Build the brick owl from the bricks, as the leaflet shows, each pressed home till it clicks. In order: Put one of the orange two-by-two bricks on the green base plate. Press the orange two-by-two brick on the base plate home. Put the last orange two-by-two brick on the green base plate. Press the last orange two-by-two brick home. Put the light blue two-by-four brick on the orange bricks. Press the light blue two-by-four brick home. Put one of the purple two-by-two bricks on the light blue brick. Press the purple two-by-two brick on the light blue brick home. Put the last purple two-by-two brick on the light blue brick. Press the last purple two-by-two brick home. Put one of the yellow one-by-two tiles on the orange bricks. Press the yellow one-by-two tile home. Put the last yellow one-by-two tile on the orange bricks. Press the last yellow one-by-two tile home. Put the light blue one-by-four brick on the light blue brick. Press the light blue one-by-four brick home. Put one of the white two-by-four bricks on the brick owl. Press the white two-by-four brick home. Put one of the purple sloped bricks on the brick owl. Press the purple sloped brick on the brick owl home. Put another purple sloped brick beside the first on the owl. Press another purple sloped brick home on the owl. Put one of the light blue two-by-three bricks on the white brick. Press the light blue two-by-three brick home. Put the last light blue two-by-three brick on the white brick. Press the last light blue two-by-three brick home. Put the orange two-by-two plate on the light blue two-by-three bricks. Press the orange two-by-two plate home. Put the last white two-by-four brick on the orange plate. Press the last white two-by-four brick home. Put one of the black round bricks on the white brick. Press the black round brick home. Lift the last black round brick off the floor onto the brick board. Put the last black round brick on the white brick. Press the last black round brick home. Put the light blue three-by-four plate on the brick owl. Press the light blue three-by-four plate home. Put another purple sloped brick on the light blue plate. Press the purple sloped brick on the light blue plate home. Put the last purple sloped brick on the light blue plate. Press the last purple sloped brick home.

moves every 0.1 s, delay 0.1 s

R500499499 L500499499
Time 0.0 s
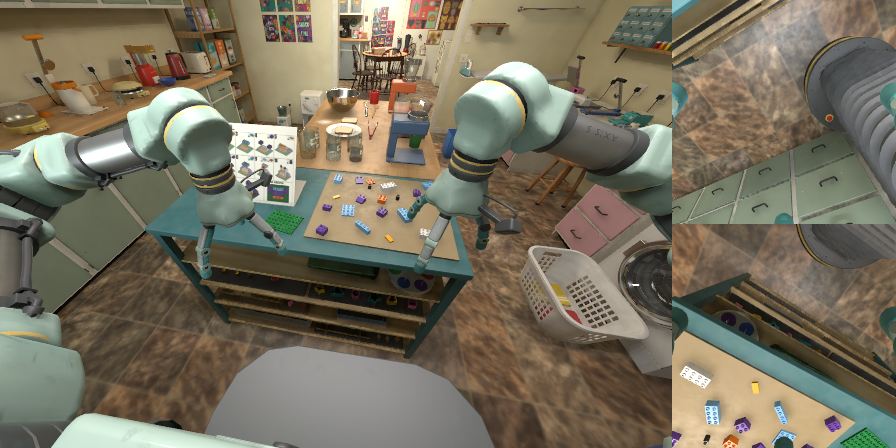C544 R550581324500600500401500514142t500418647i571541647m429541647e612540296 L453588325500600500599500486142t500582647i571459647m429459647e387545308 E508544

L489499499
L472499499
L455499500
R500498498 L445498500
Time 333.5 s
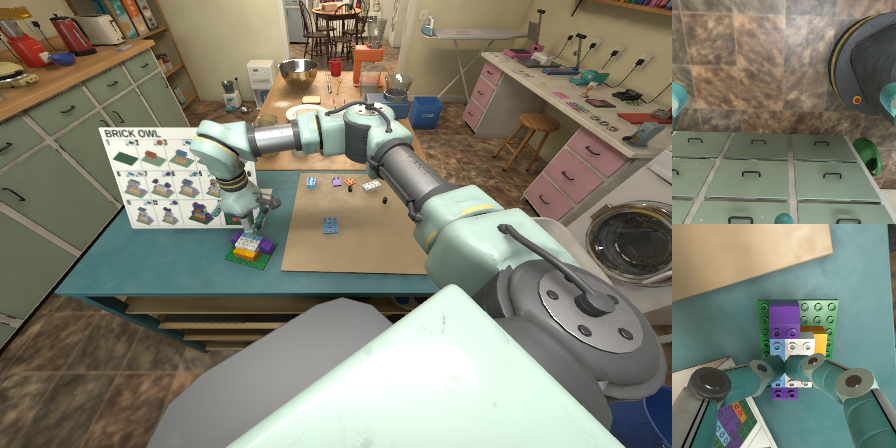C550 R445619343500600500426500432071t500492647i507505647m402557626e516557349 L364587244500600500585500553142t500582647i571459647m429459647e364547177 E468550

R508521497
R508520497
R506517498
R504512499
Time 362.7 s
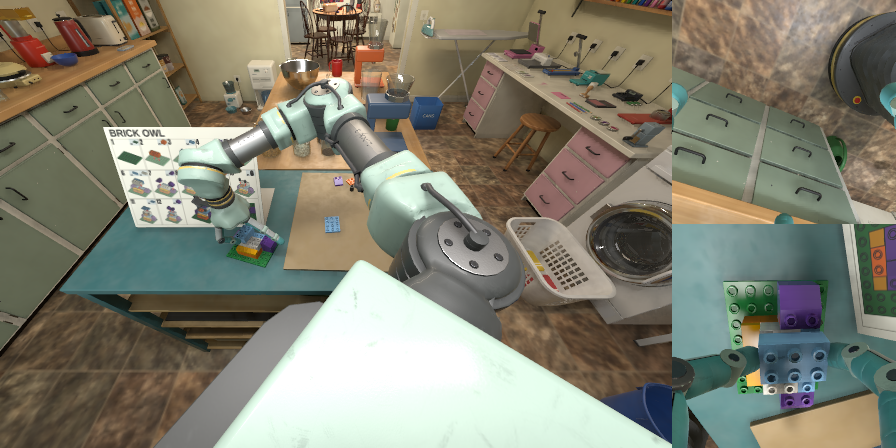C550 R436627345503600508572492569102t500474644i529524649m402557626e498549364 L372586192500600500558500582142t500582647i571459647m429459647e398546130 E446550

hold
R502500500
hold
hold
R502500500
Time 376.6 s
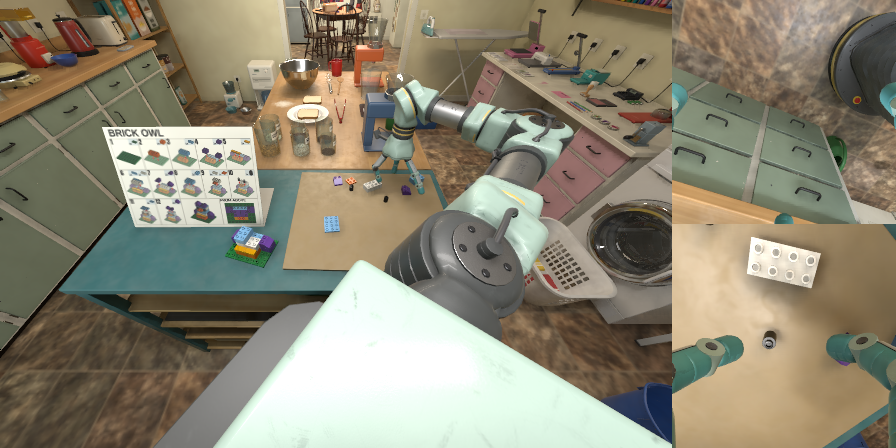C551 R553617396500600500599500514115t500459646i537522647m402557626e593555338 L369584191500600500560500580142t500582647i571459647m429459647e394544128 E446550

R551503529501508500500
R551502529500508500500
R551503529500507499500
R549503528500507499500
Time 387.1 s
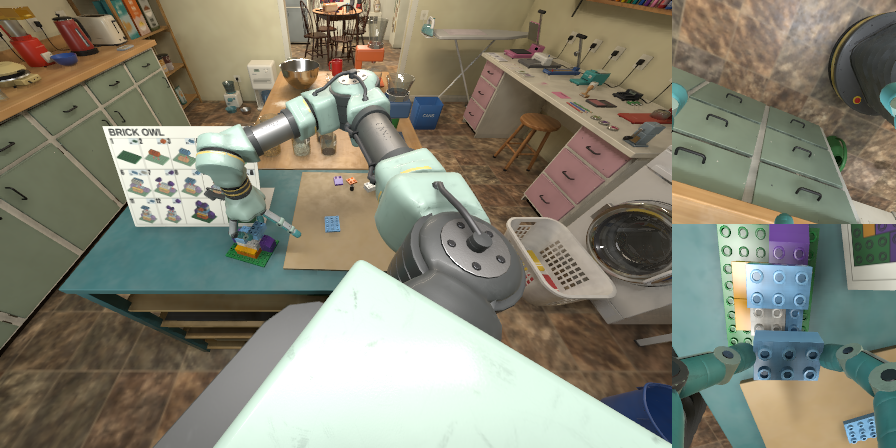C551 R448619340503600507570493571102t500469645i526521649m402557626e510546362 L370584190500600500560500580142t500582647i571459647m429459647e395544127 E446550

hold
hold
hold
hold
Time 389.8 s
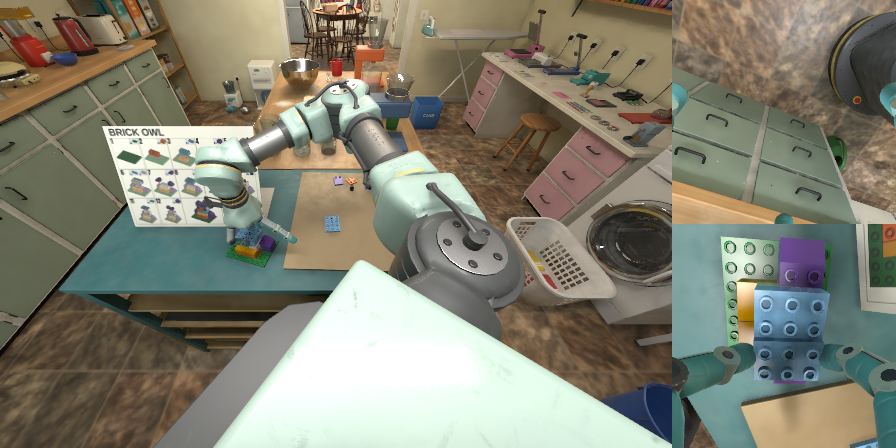C551 R446625340501600507569494572102t500469645i526521649m402557626e509549361 L370584190500600500560500580142t500582647i571459647m429459647e395544127 E446550

hold
R501501500
R501501500
hold
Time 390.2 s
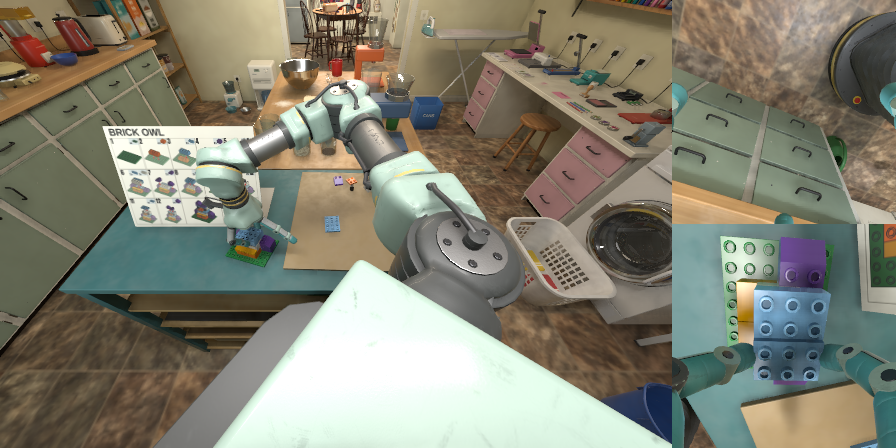C551 R446625340501600507569494572102t500469645i526521649m402557626e509549361 L370584190500600500560500580142t500582647i571459647m429459647e395544127 E446550

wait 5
R502501500
R502501500500500499500
hold
hold
hold
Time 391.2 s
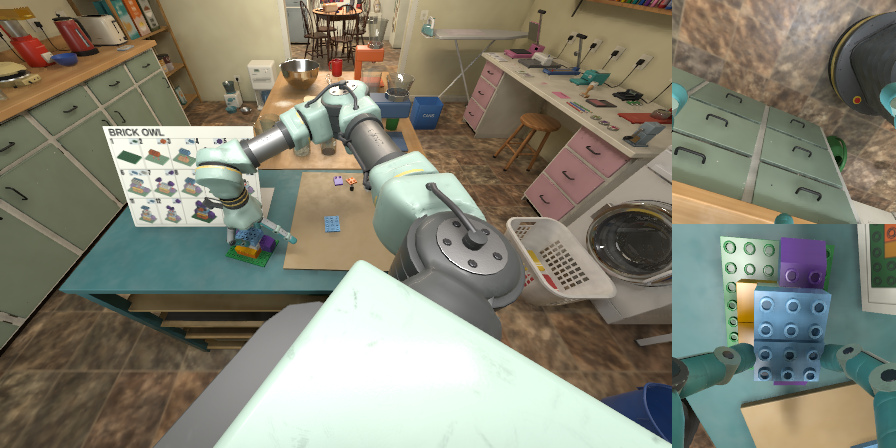C551 R446625340502600507569494572102t500470645i526522649m402557626e509549361 L370584191500600500560500580142t500582647i571459647m429459647e394544128 E446550

hold
R502501500
hold
hold
R502500500
R502499500
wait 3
Rt500486500i511506500
Rt500484500
Rt500483500i512507500
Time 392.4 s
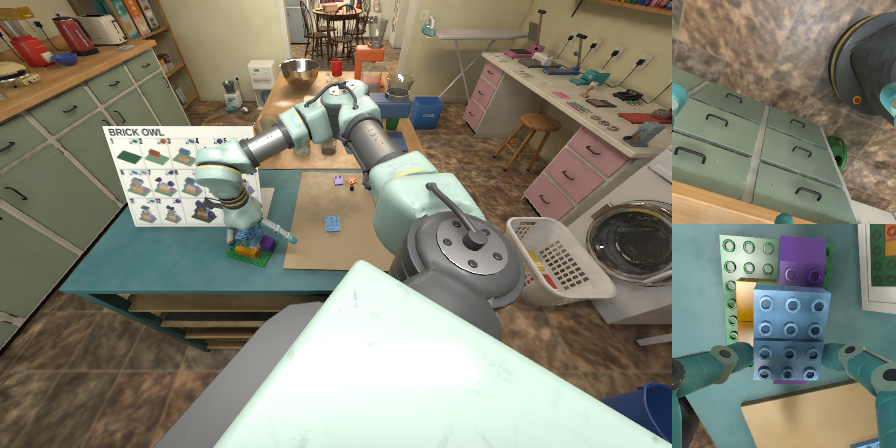C551 R446625340502600507569494572114t500460645i533525649m402557626e509549361 L370584190500600500560500580142t500582647i571459647m429459647e395544127 E446550

Rt500494501i506502499
Rt500502501i501497498
Rt500504501i499495498
Rt500504501
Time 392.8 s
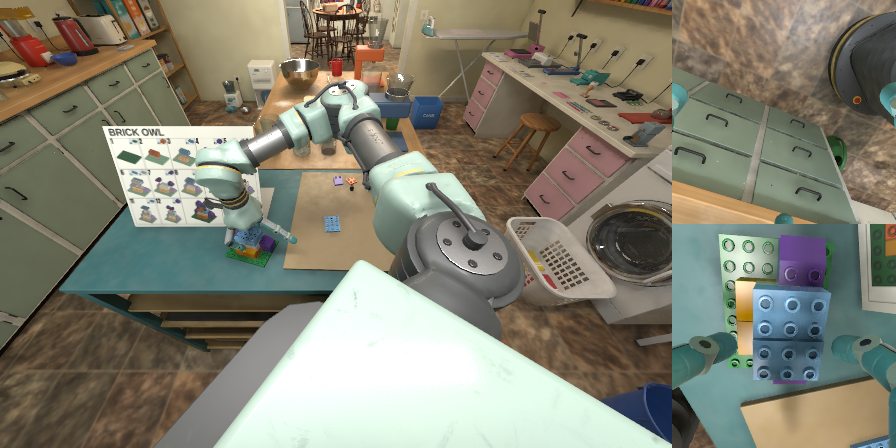C551 R446625340502600507569494572118t500456646i537524648m402557626e509549361 L370584190500600500560500580142t500582647i571459647m429459647e395544127 E446550

Rt500503500i500498499
Rt500503500
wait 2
R501495500
R502491499t500499500
R502487499
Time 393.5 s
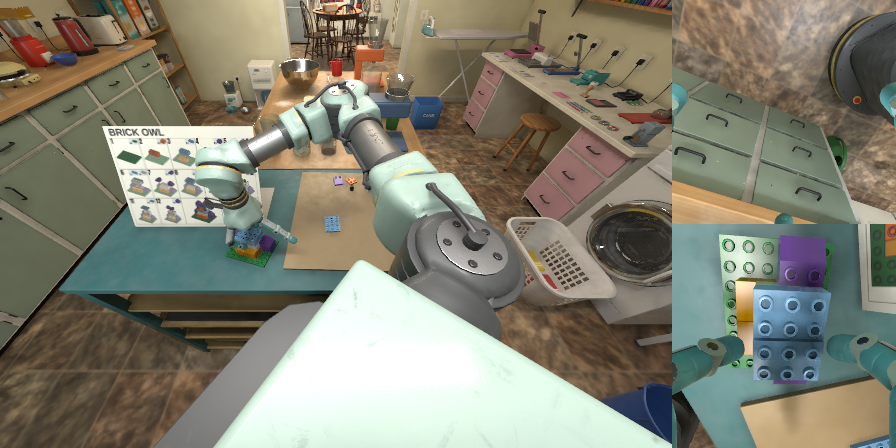C551 R446625340502600507569494572115t500459646i537522647m402557626e509548361 L370584190500600500560500580142t500582647i571459647m429459647e395544127 E446550

R501485500
R498485503497504501500
R495486505493507503500
R496489505
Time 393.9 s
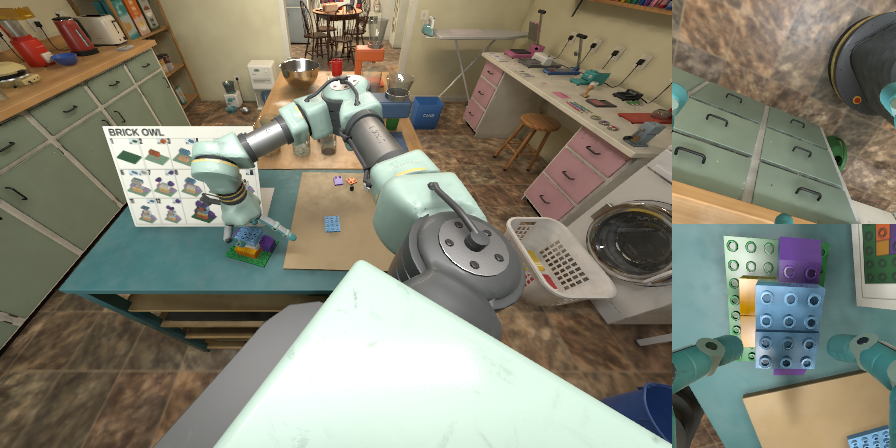C551 R446620340502600506570495571116t500458646i537522647m402557626e510547361 L370584190500600500560500580142t500582647i571459647m429459647e395544127 E446550

R498494503495504502500
hold
hold
hold
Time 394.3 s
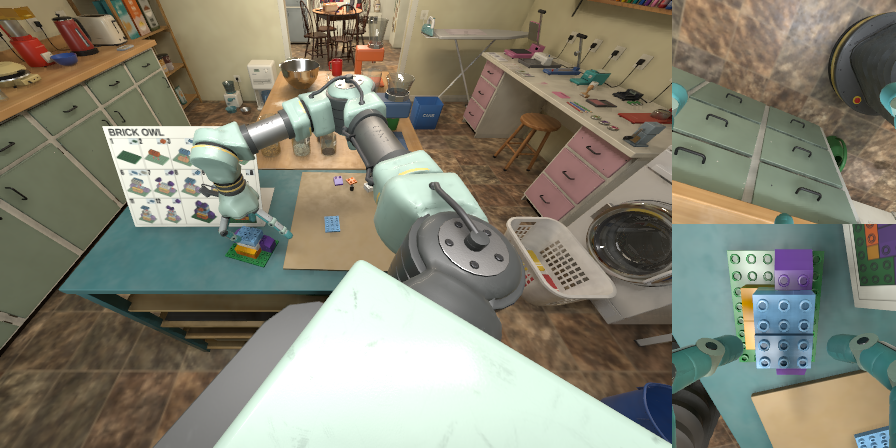C551 R445619341500600500574500568116t500458646i537522647m402557626e511547362 L370584190500600500560500580142t500582647i571459647m429459647e395544127 E446550

Rt500510500i491494500
Rt500507504i494496503
Rt500506505i494496503
Rt500508503i494496502
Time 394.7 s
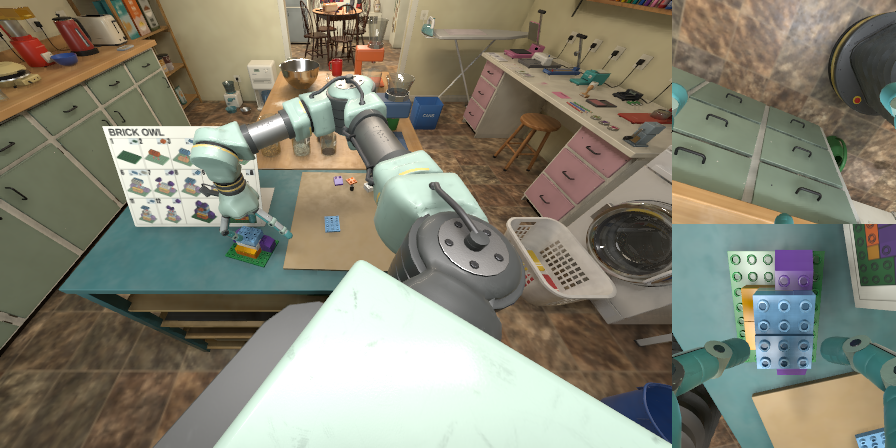C551 R445619341500600500574500568107t500465649i532519648m402557626e511547362 L370584190500600500560500580142t500582647i571459647m429459647e395544127 E446550

Rt500513500i494496502
Rt500515498i492496501
Rt500516497i491495500
Rt500514497i490494498
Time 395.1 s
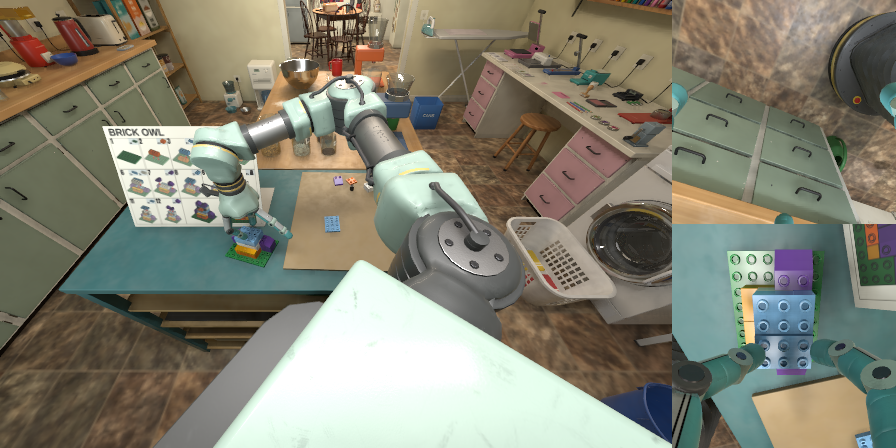C551 R445619341500600500574500568091t500480649i524514651m402557626e511547362 L370584190500600500560500580142t500582647i571459647m429459647e395544127 E446550

Ri489494498
Ri489494497
Ri491494497
Ri494496498
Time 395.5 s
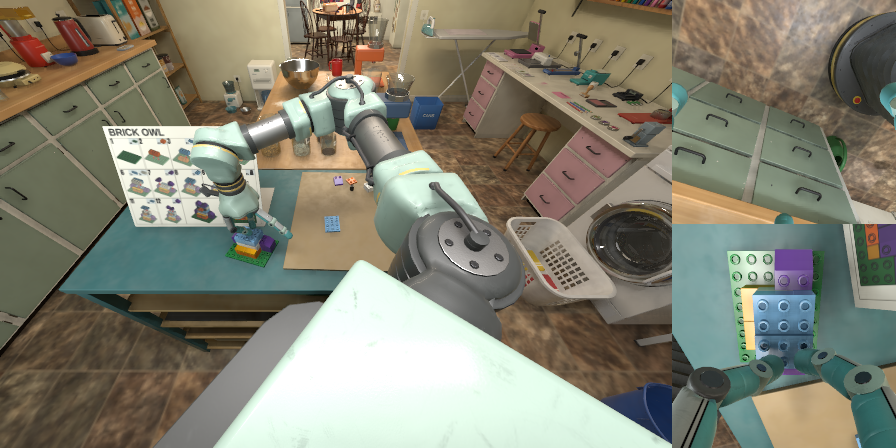C551 R445619341500600500574500568074t500492647i511507648m402557626e511547362 L370584190500600500560500580142t500582647i571459647m429459647e395544127 E446550

hold
hold
R500501500
R500504500
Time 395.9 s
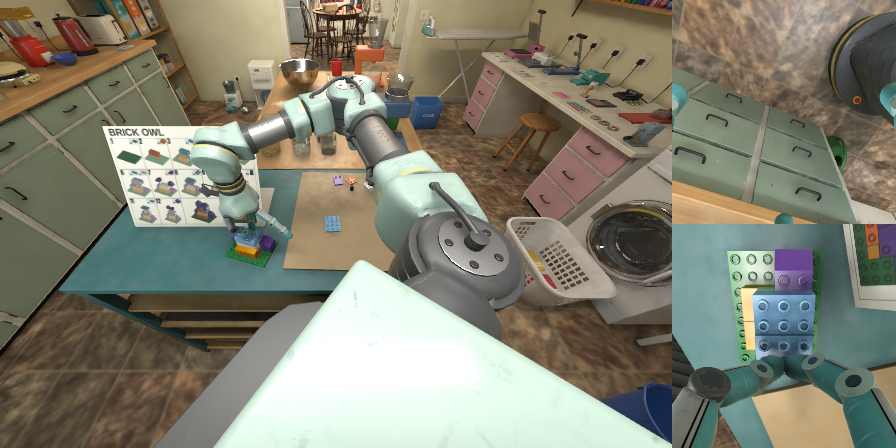C551 R445619341500600500574500568071t500492647i508504647m402557626e511547362 L370584190500600500560500580142t500582647i571459647m429459647e395544127 E446550

R500505500
R500505500
R501505500
R501505500
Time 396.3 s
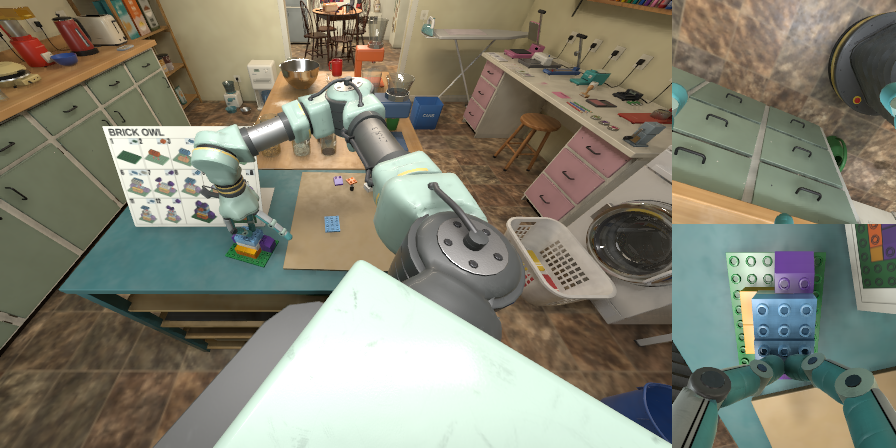C551 R444621341500600500574500568071t500492647i508504647m402557626e511548362 L370584190500600500560500580142t500582647i571459647m429459647e395544127 E446550

R501505500
R501505500
R501505500
R502506499i499499500
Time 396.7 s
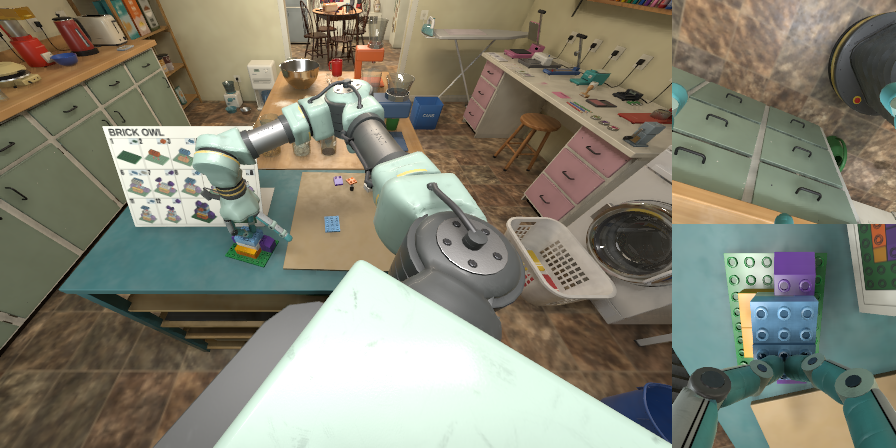C551 R444622341500600500574500567070t500492647i507504647m402557626e510549362 L370584190500600500560500580142t500582647i571459647m429459647e395544127 E446550

R502507500
R502509500i499498500
R502510500
R502511500i500497501
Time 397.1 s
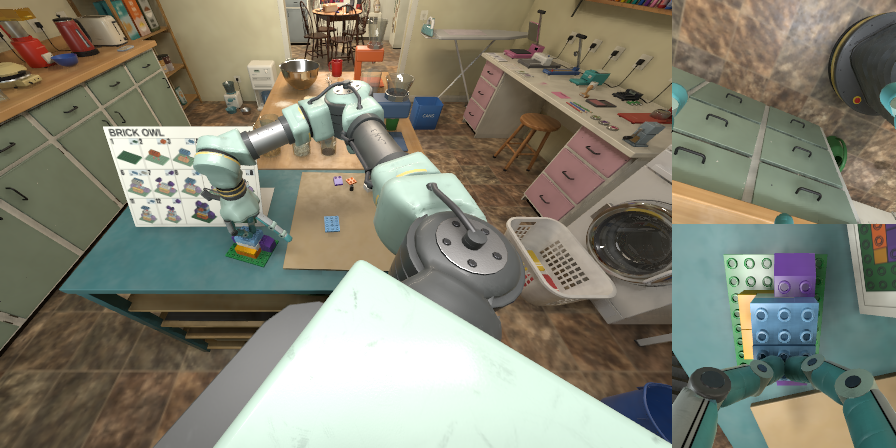C551 R444623342499600500574500568070t500492646i506505646m402557626e510550362 L370584191500600500560500580142t500582647i571459647m429459647e394544128 E446550

R502511500
R502513500
hold
Ri502499501
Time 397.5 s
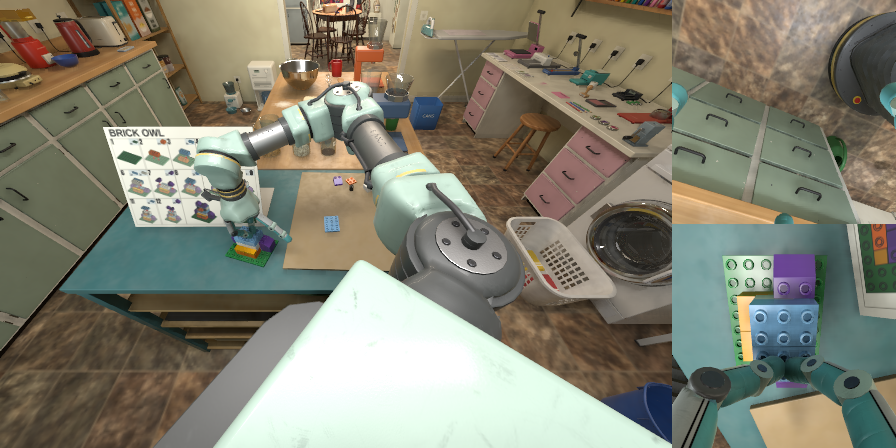C551 R443623342499600501574501567069t500493646i506505646m402557626e510550362 L370584191500600500560500580142t500582647i571459647m429459647e394544128 E446550

Ri503499501
Rt500499501i504498501
Rt500498502i505496502
Ri507494503
Rt500496503i506491502
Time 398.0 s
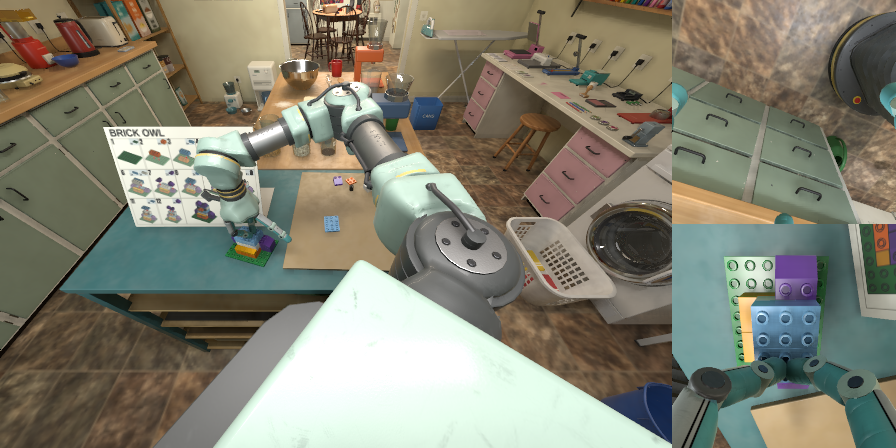C551 R439624344498600500572501569069t500493646i506506646m402557626e505551366 L369585192500600500558500581142t500582647i571459647m429459647e394545130 E446550

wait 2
R503510500
R503507500
R503503500
R503500499
R502497499
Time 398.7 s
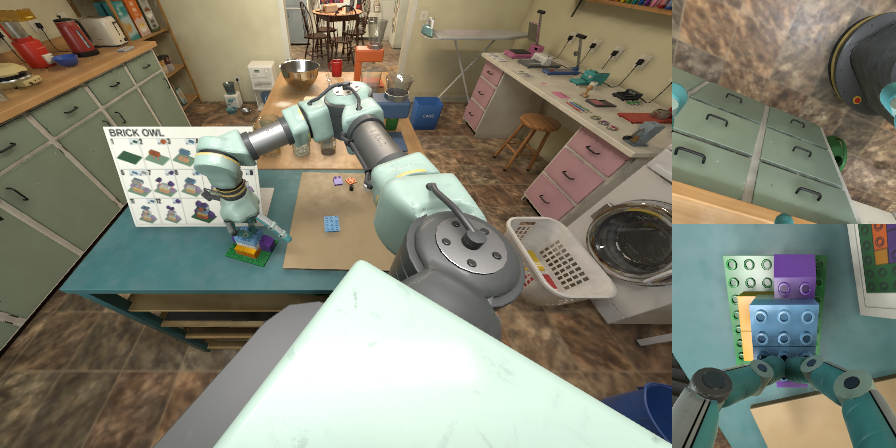C551 R443623342499600500574501567069t500492647i506504647m402557626e510549362 L369584191500600500560500580142t500582647i571459647m429459647e394544128 E446550

R502494499t500500499i501500500
R501492499t500502498i500502499
R502488499i498503498
R504482499t500501500i499501499
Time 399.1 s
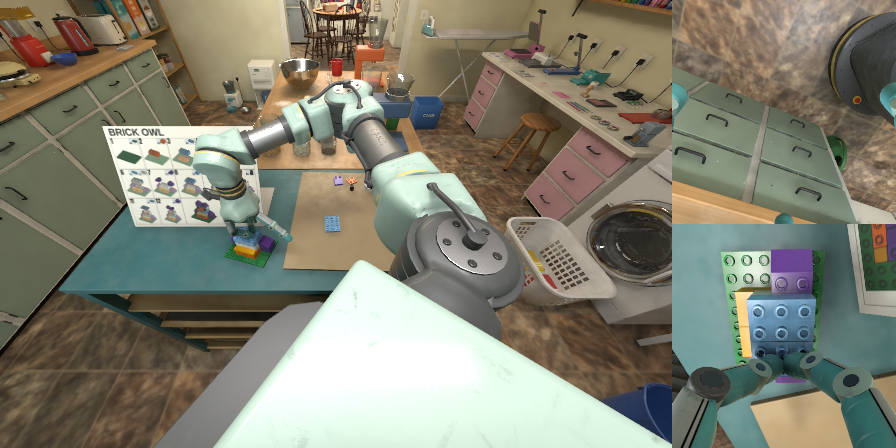C551 R444621341500600500574500568071t500492646i508504647m402557626e510548362 L370584190500600500560500580142t500582647i571459647m429459647e395544127 E446550

R507477498i499499500
R509473498
R509473498
R507479498
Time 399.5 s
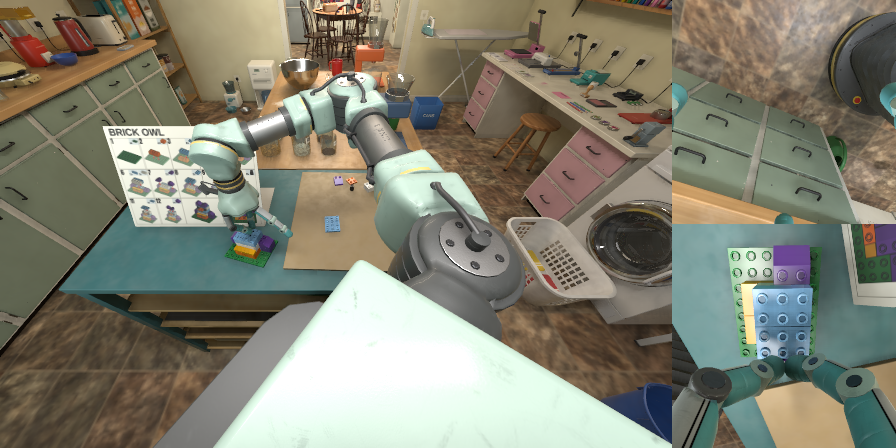C551 R446615341500600500574500568070t500492647i507505647m402557626e513544362 L370584190500600500560500580142t500582647i571459647m429459647e395544127 E446550

hold
hold
hold
hold
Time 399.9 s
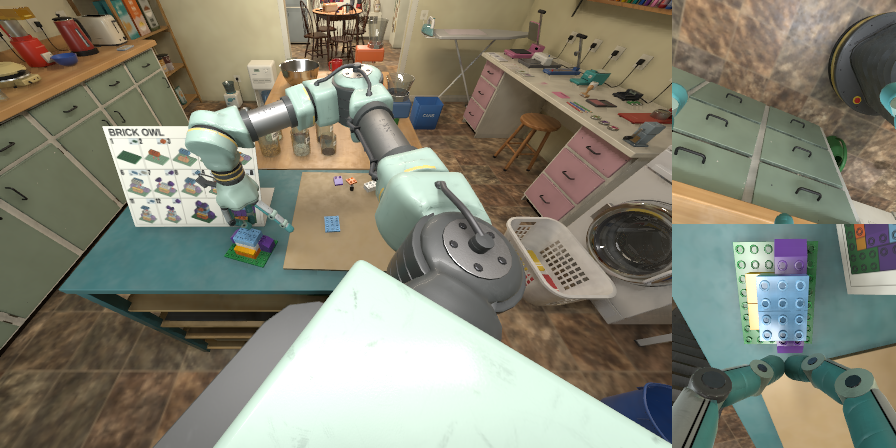C551 R447611341500600500574500568070t500492647i507504647m402557626e513543362 L370584190500600500560500580142t500582647i571459647m429459647e394544127 E446550

Rt500491499i507504500
Rt500492499
Rt500491499i507504500
Rt500488501i507504499
Rt500490501i507504500
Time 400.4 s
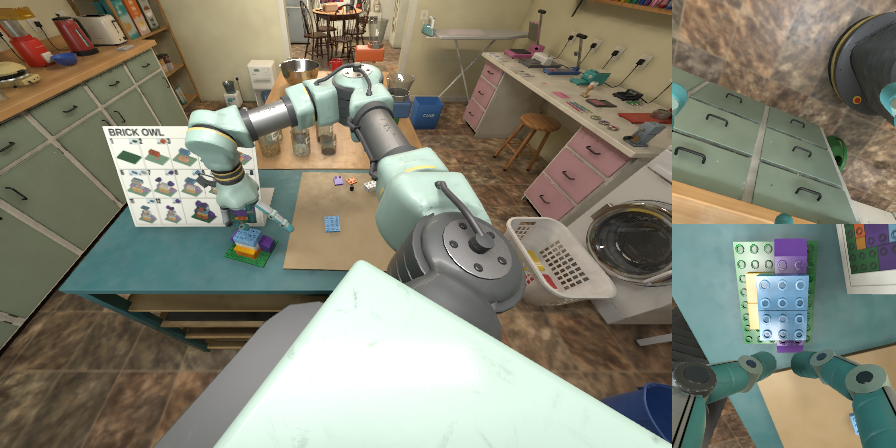C551 R447611340500600500574500568082t500482646i514508647m402557626e513542362 L370584190500600500560500580142t500582647i571459647m429459647e395544127 E446550

Ri508504500
hold
hold
hold
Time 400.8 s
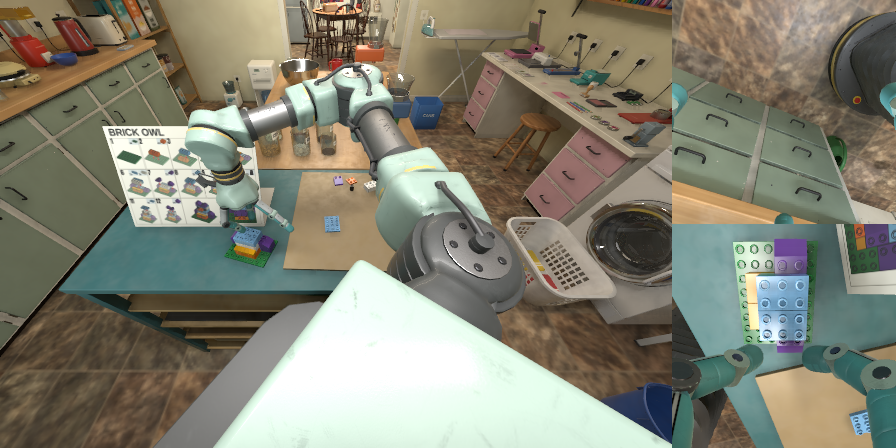C551 R447611341500600500574500568094t500474647i522512646m402557626e513542362 L370584190500600500560500580142t500582647i571459647m429459647e395544127 E446550

R507499504500506500500
R513499508500511500500
R520500512500517500500
R524500514500520500500
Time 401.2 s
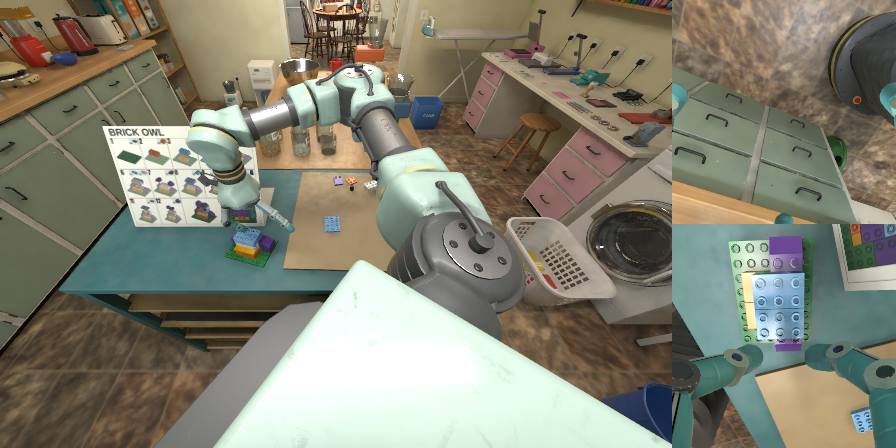C551 R449611342500600500578500562094t500474647i523513646m402557626e517543363 L370584190500600500560500580142t500582647i571459647m429459647e395544127 E446550

R525500515500522500500
R525500515500522500500
R525500515500522500500
R526500515500522500500
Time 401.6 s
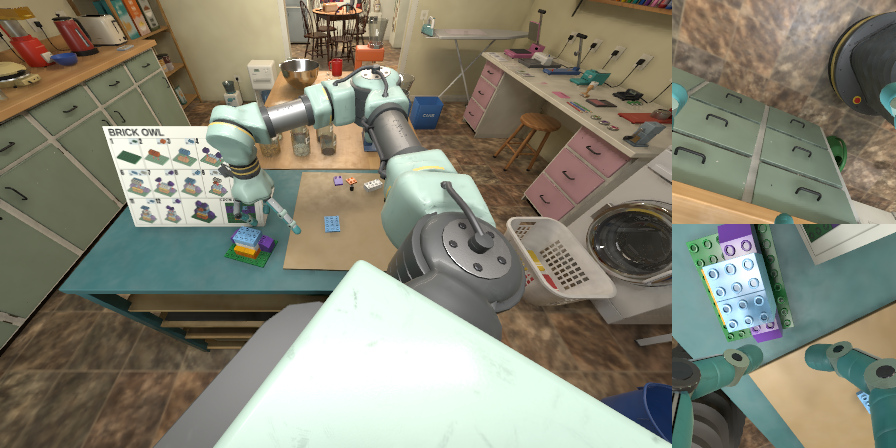C551 R456611346500600500590500543094t500474647i523513646m402557626e525544363 L370584190500600500560500580142t500582647i571459647m429459647e394544127 E446550

R526500516500522500500
R525500516500522500500
R525500516500522500500
R525500516500523500500
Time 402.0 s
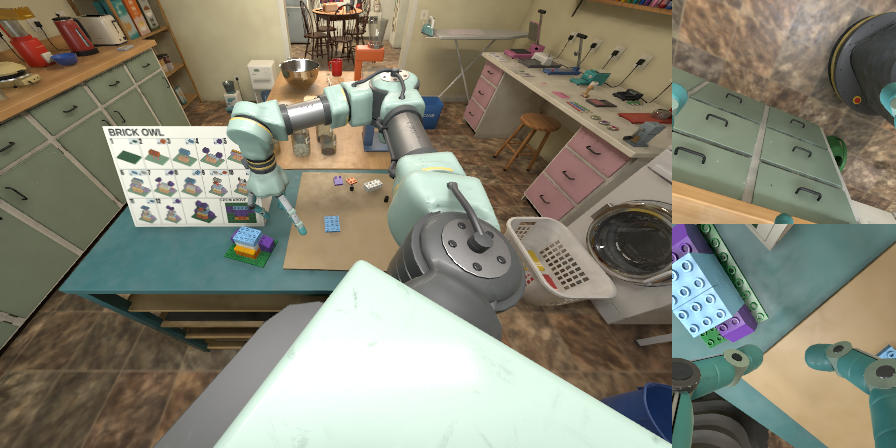C551 R464611351500600500598500520094t500474647i523513646m402557626e534546364 L370584190500600500560500580142t500582647i571459647m429459647e394544127 E446550

R525500516500523500500
R525500515500523500500
R525500515500522500500
R525500516500522500500
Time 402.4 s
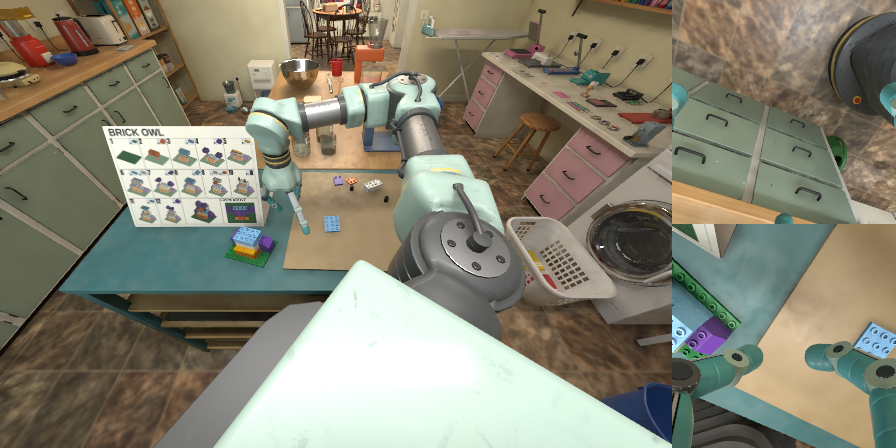C551 R471612356500600500600500495094t500474647i523513646m402557626e542547363 L370584190500600500560500580142t500582647i571459647m429459647e394544127 E446550

R525501517501522500500
R525501519501522500500
R525502523500522500500
R525502527500522500500
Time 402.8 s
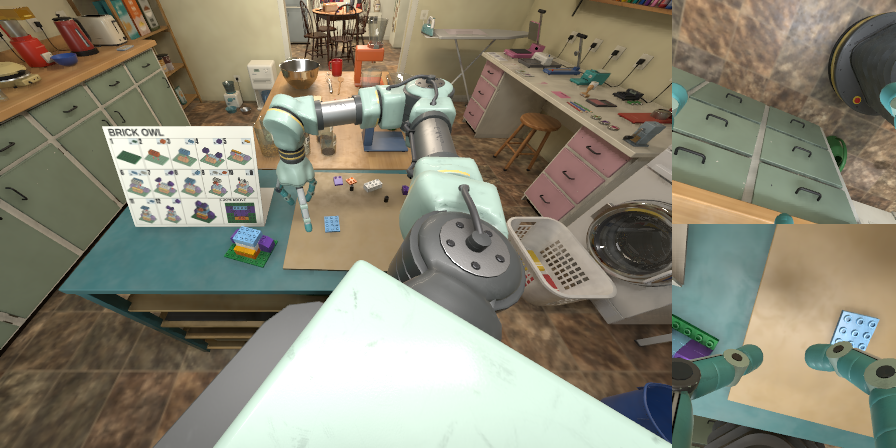C551 R478612362500600500596501472094t500474647i523513646m402557626e550548361 L370584190500600500560500580142t500582647i571459647m429459647e394544127 E446550

R525503531500522500500
R525503533500523500500
R525503534500523500500
R525503535500522500500
